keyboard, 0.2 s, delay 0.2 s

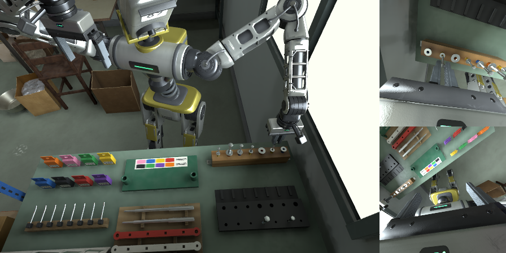R -298 337 485, 0 100 0, -94 0 33, 110. L 299 729 448, 0 100 0, -100 0 -5, 10. Base. Camera 881, -5 81 59, 100 6 0

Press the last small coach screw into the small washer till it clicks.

L> d1 f1 x10
